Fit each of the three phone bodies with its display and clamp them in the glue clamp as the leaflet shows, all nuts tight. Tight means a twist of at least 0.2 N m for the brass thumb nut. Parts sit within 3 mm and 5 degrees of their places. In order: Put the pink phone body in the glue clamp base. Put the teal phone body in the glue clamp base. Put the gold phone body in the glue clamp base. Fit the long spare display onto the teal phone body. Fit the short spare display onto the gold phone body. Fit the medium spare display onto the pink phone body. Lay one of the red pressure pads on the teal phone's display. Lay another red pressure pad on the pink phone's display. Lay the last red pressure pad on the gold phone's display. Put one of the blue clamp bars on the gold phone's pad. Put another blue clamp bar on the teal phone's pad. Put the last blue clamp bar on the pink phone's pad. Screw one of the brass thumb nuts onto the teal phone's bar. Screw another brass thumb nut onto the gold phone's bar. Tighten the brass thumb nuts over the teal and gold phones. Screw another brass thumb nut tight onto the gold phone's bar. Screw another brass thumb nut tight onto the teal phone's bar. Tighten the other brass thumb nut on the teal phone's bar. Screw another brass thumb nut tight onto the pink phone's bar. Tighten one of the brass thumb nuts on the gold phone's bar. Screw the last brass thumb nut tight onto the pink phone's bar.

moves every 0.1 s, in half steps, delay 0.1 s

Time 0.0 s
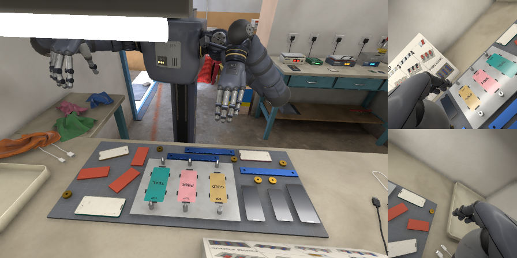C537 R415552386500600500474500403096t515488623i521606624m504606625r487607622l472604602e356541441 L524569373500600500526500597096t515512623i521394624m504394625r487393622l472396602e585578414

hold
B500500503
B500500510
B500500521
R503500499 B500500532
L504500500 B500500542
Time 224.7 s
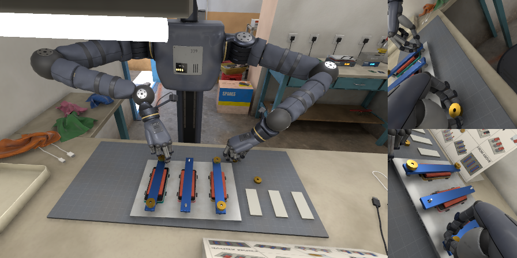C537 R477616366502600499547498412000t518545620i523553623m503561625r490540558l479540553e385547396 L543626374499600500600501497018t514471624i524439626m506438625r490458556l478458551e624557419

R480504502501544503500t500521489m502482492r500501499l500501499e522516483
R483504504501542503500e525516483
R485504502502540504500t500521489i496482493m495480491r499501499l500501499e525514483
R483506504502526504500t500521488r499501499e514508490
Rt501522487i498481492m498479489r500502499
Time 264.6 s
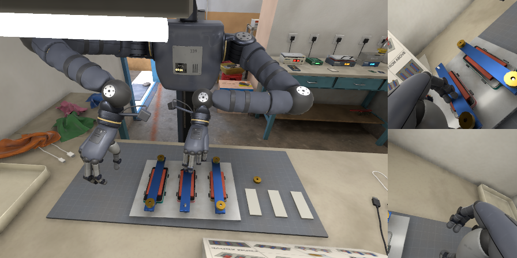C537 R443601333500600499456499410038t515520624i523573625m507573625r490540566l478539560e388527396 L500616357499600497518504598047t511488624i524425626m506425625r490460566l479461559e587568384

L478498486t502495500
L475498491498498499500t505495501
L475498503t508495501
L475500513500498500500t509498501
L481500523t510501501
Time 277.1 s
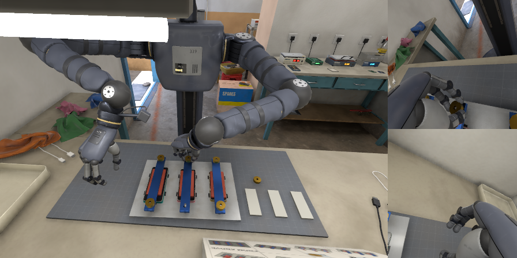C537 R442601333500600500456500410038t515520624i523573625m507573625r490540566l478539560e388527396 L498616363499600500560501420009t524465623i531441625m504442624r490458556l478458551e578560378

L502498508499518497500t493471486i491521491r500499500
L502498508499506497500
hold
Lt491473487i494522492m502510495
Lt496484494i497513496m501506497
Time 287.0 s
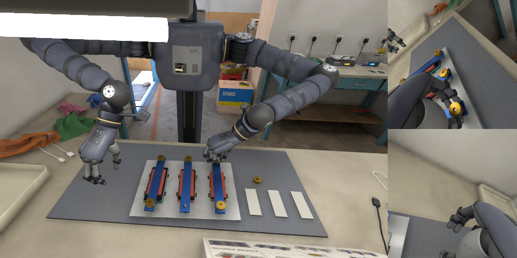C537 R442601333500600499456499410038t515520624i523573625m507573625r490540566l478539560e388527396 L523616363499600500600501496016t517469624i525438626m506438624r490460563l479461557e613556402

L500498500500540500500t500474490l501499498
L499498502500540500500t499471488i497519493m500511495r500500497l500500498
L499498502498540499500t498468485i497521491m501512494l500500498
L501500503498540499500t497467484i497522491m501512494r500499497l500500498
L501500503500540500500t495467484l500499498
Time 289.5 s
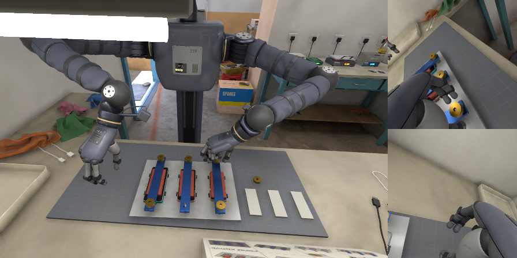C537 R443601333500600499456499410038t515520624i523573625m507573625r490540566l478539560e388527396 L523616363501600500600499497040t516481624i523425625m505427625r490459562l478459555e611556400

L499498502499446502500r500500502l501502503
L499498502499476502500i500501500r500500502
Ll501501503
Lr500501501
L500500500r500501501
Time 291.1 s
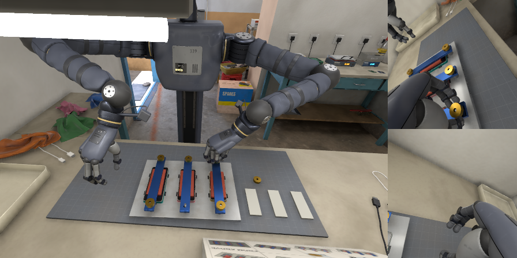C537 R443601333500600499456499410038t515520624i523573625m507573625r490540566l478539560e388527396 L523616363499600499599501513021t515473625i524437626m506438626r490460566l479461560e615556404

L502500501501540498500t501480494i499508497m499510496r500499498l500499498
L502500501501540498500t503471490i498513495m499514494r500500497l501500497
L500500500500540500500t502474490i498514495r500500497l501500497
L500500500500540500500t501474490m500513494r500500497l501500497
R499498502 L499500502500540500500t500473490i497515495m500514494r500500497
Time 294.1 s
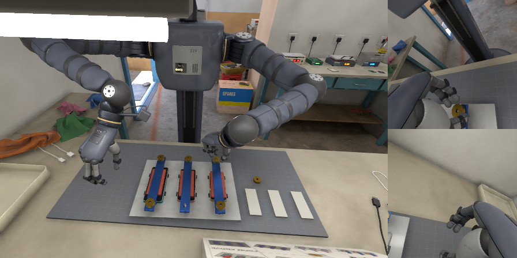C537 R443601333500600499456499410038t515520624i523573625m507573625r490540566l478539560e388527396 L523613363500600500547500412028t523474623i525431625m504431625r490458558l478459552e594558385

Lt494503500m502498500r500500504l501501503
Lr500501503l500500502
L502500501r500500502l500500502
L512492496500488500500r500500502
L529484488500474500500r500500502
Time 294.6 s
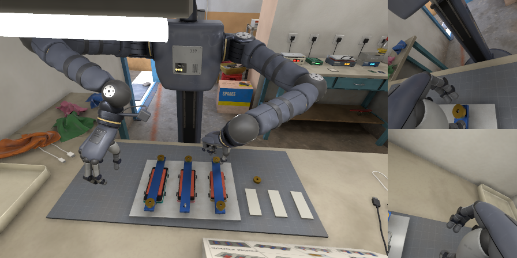C537 R442601333500600499456499410038t515520624i523573625m507573625r490540566l478539560e388527396 L523613363500600500548500412038t516479624i524427625m506426625r490459563l478460557e594558385

L557488477500452500500r500500502l500500502
L581500469500434500500e578488559
L596512464502422501500r500500501e583490571
L599518459500418500500e577494577
L594528460500422500500e564496574
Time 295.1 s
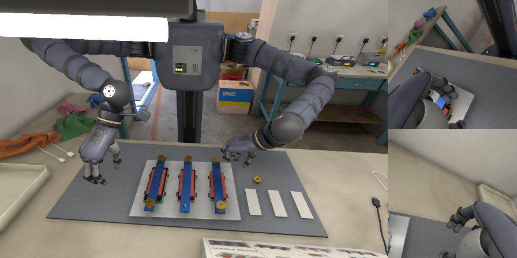C537 R443601333500600499456499410038t515520624i523573625m507573625r490540566l478539560e388527396 L542613356500600501587501450038t516479624i524427625m506426625r490459566l478460559e609555397

L585534466500430500500
L563538476500448500500
L537536486498468499500
L516524494498486499500t499500500
hold
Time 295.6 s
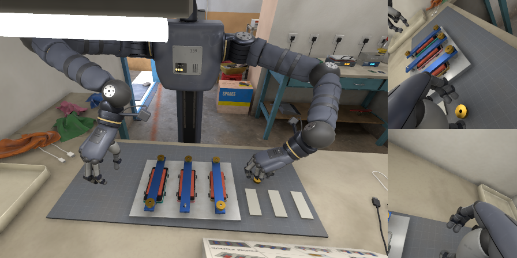C537 R443601333500600499456499410038t515520624i523573625m507573625r490540566l478539560e388527396 L559621349500600501600500496038t516479624i524427625m506427625r490459566l478460559e620556411

hold
hold
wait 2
L496502500
L492506502
L495512504
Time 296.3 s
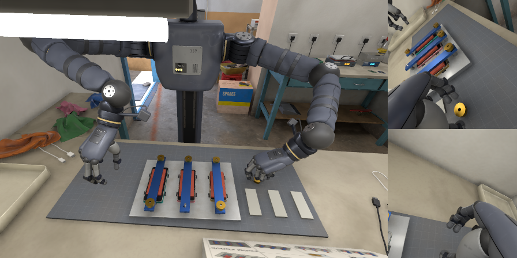C537 R443601333500600499456499410038t515520624i523573625m507573625r490540566l478539560e388527396 L559622349500600500600500496038t515479624i524427625m506427625r490459566l478460559e620556412

L500518504
L501520503
L500518500
L498510499
hold
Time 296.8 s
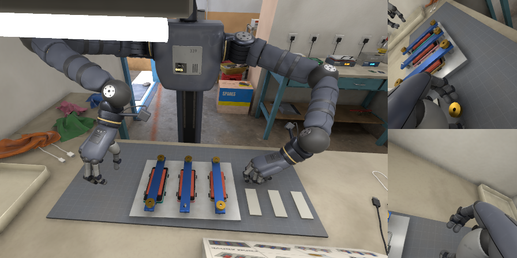C537 R443601333500600499456499410038t515520624i523573625m507573625r490540566l478539560e388527396 L558626350500600500600500496037t515479624i524427625m506427625r490459566l478460559e620558411

hold
Lt500496500i500504500m500504500
hold
Li500505500m500505500
Lt500497500i499505500m500505500
Lt500497500i499506500m500505500
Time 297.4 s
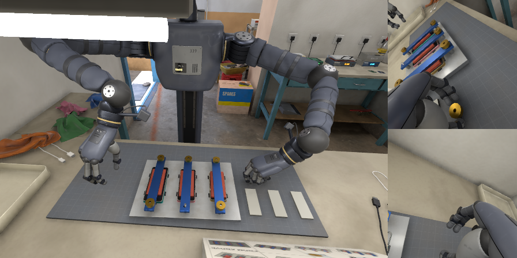C537 R442601333500600499456499410038t515520624i523573625m507573625r490540566l478539560e388527396 L558626350500600500600500496030t515476624i524430626m506432625r490459566l478460559e619558411

Lt500497500i499506499m500505500
Lt500497500i500507499m500505500
Lt500496500i500506499m500505500
Li500504500m500501500
Lt500498500i499500500m500501499
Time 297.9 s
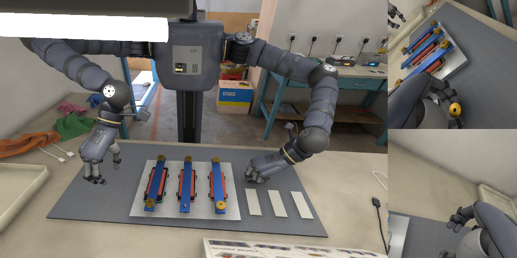C537 R442601333500600499456499410038t515520624i523573625m507573625r490540566l478539560e388527396 L558626350500600500600500496020t515473624i524437625m506438626r490459566l478460559e620558411

Lt500492498i499502499m500504498r500500499l501500499
Lt501486496i499505498m499507497r500500497l501500497
Lt501485496i499507498
Lt501485496i499507498m500507498r500500497l501500497
Lr500500497
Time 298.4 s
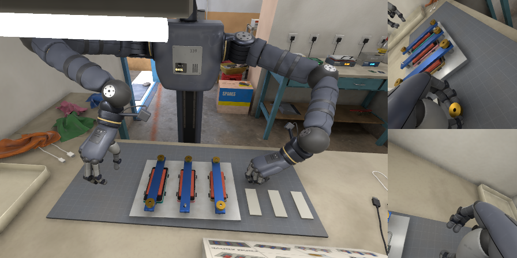C537 R443601333500600499456499410038t515520624i523573625m507573625r490540566l478539560e388527396 L558626350500600500600500496018t515471624i523438625m506439625r490460563l479460557e620558411

Lt501485496i499507498l500500498
Lr500500497l500500498
hold
R494502506 Lm499507497r500499497l500499498
R484504518
R470506533
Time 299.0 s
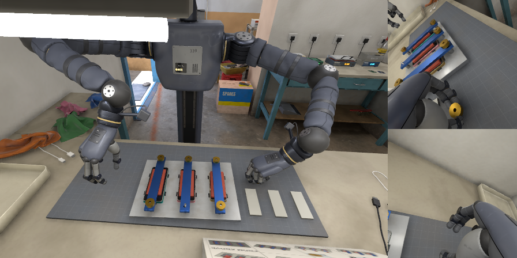C537 R442601334500600499456499410038t515520624i523573625m507573625r490540566l478539560e387527396 L558626350500600500600500496018t515472624i523438625m506440625r491459558l479460553e620558411

R459508550 Lr499499499l500499499
R451512559e452504550
R451516559e452504553
R460520548 Lr500499499l500500499
R471520534
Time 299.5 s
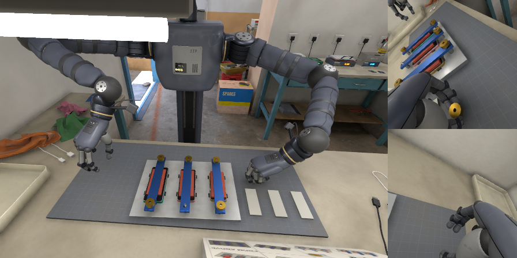C537 R430604347500600499456499410038t515520624i523573625m507573625r490540566l478539560e376528407 L558626350500600500600500496018t515472624i523438625m506440625r490458557l478458552e620558411

R483516520
R493508507
hold
hold
hold
L492486495499494502500
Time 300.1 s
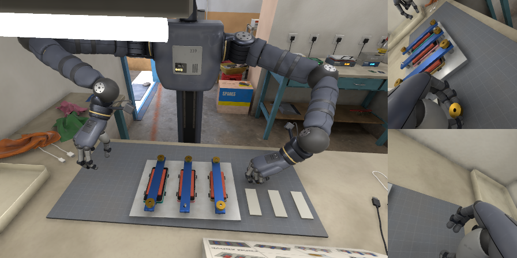C537 R427607351500600499456499410038t515520624i523573625m507573625r490540566l478539560e372531412 L558626350500600500600500496018t515472624i523438625m506440625r490457556l478459551e620558411

L480468490499486502500
L457458478500470500500
L435460468500454500500t499490497i500505499m500504499
L419464463500444500500e483480470
L414468460500440500500t500489497m500505498
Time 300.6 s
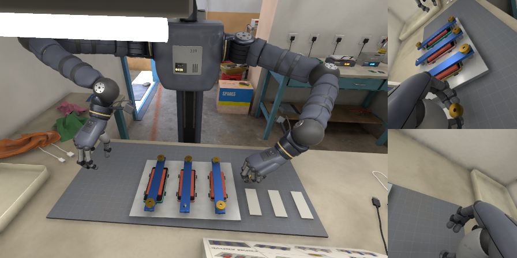C537 R427607351500600499456499410038t515520624i523573625m507573625r490540566l478539560e372531412 L550619345500600500598500517018t515471624i523438625m506440625r490457556l478459551e619556409

L409474457500438500500t501487497i499506498m500506497
L406480454500436500500t501486496i499507498m500507497
L404482453500436500500t502485496
L404484453497436501500
L404488453497436501500m500507497
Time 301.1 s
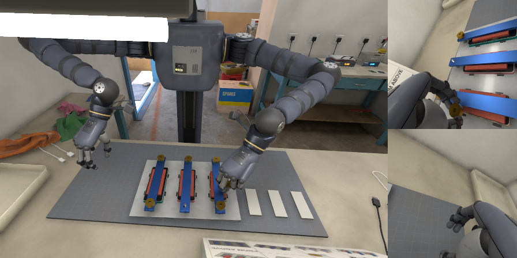C537 R427607351500600499456499410038t515520624i523573625m507573625r490540566l478539560e372531412 L526613333500600501574499567017t514471624i524438625m506439625r490457556l478459551e608552395

L404492453498436499500
L408498458498438499500e392508439
L417500464498444499500
L439506473498456499500
L463510484498470499500
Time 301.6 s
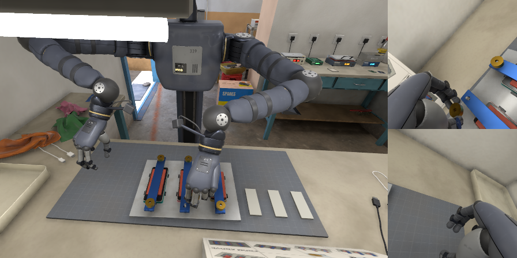C537 R427607351500600499456499410038t515520624i523573625m507573625r490540566l478539560e372531412 L502611322499600500527500596017t515471624i524438625m506439625r490457556l478459551e583554379

L485508493t501488497i499506498m500506498
L497504498500496500500t501490498i499505499m500505498
hold
hold
L501502503i499505498
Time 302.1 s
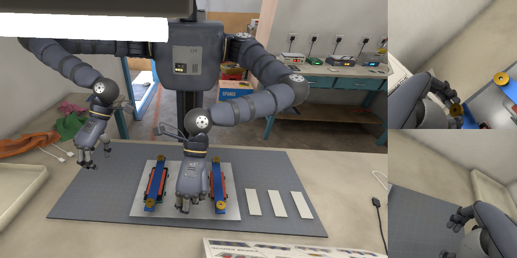C537 R427607351500600499456499410038t515520624i523573625m507573625r490540566l478539560e372531412 L497613319500600500514500599018t515471624i524438626m507439626r490457556l478459551e575556376

L502506504
L503510502
L502510501
L500508500
L500506500500506500500
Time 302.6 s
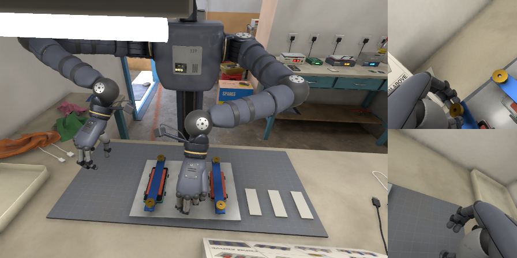C537 R427607351500600499456499410038t515520624i523573625m507573625r490540566l478539560e372531412 L497615320500600500514500599018t515471624i524438625m507439626r490457556l478459551e575557377

L500504500500544500500t502489497
L499502502500582500500e537480509
L501502503500590500500
L500502500500580500500t501488496i499507498m499506497
L500502500499572502500t501486496i498509498m499507497
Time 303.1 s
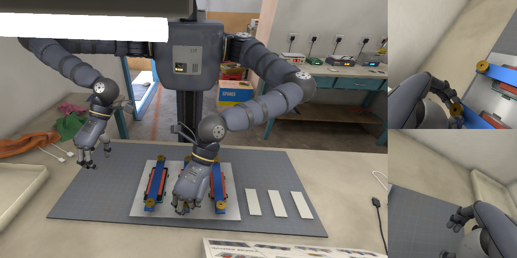C537 R427607351500600499456499410038t515520624i523573625m507573625r490540566l478539560e372530412 L497615320500600500557500582018t516471624i524437625m507439625r490457556l478459551e581554378

L499500502499548502500e503504502
L500500500499520502500
Lt500486496
hold
hold
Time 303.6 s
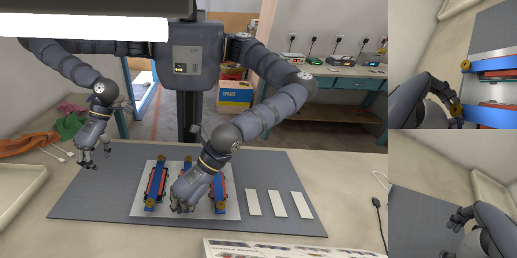C537 R427607351500600499456499410038t515520624i523573625m507573625r490540566l478539560e372531412 L497615320499600499582501557017t516471624i523437626m506440625r490457556l478459551e581555379

hold
L501502503
hold
L501504503
hold
hold
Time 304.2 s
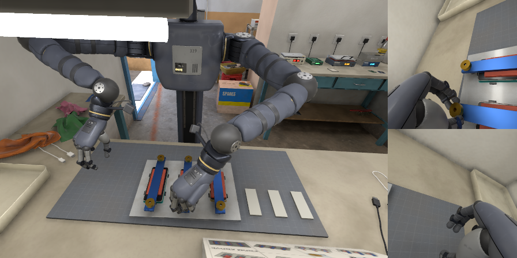C537 R427607351500600499456499410038t515520624i523573625m507573625r490540566l478539560e372531412 L497615320499600499582501558017t516471624i523437626m506440625r490457556l478459551e582555379

Lt500491498i500505498m500503499
L501502503499500502500t500499500i500501500m500501500
L494502501t500501500i500499500m500499500
L489502495t500502500i499498500m500498500
L486502481499494502500t500503500i500496500m500496500
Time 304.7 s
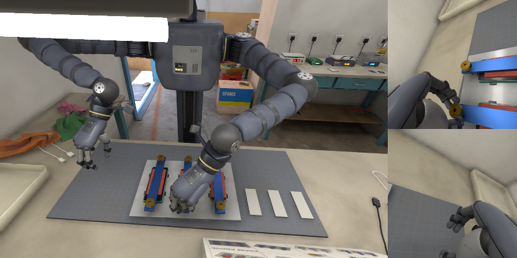C537 R427607351500600499456499410038t515520624i523573625m507573625r490540566l478539560e372531412 L496616320498600499582502558021t515473624i523437626m506439625r490457556l478459551e582555379

L489500469498488503500t501504500i500492500m500491500r500501501l500501501
L488498466498486503500t500505499i500490500m500489500r500503503l501502503
R498500499 L486498470499486502500t499501499i500493500m500491500r500502506l501502505
L481498478499484502500t499497499e476488489
L478496486499484502500t500493499r500500503e478486491
